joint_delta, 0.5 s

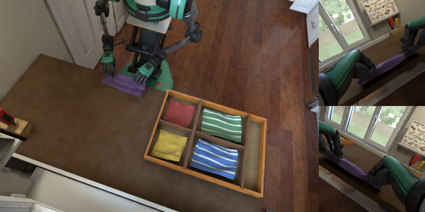R joints -9 29 -21 130 0 -29 33, 449 -76 775, 45 38 -81, 83 16 54, 1, tips 16 33 127, 22 49 125, 4 49 126, -13 47 122, -27 49 109. L joints -11 22 -19 130 4 -31 24, 448 68 775, 45 -37 -81, -83 15 -53, 0, tips 16 -36 126, 21 -51 126, 4 -48 126, -12 -47 122, -27 -49 109. Torso joints 189. Base. Camera 1098 355 1764, -47 -8 -88, -30 95 7

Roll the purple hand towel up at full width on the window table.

R607528482498624335512499t500516496i499496498m501495497r500500500l500500500 L600517492497585327531500t500488496i500506498m500504498r500499500l500500500 B500500500
